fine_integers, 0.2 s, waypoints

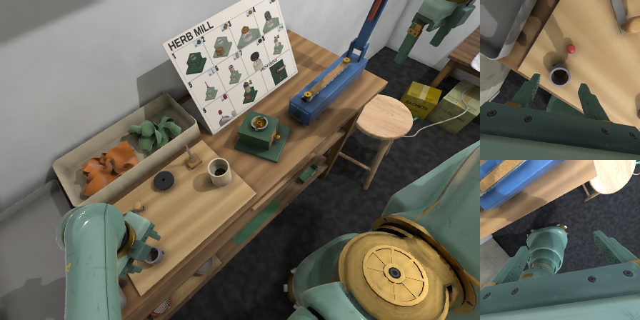R 424 -238 245, 0 0 -100, 0 -100 0, 110. L 366 557 72, 0 0 -100, 61 -79 0, 66. Base. Camera 158 376 641, 47 -19 -86, -48 -87 -7
42356,-23800,24543,31416,1,1,11000,36561,55651,7199,-29735,-10108,-49,6573,0,0,0

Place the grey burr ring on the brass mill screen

42374,-23818,24531,31415,2,9,11000,36607,55605,6874,-29715,-10116,-24,6573,3,-11,-5
